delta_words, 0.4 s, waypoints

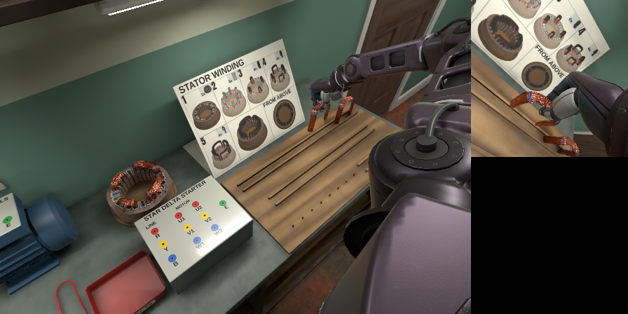R 237 534 689, 8 99 7, -65 0 76, 4, tips 12 25 105, 14 45 106, 6 37 58, -8 34 52, -18 34 47. Base. Camera 674, -3 74 67, 100 4 0

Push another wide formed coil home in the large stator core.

R left 57 up 50 near 44 ccw 4 close 3t501509498i501497498m500500500r500500500l500500500 B500500500
